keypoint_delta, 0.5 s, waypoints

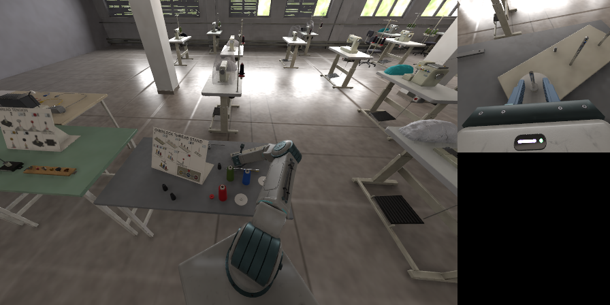R 94 827 807, 16 64 75, 98 0 -21, 37. Base. Head -27 44. Camera 867, 0 70 72, 100 0 0

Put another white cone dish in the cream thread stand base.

R499490494495500502505500500 B500500500 E500500
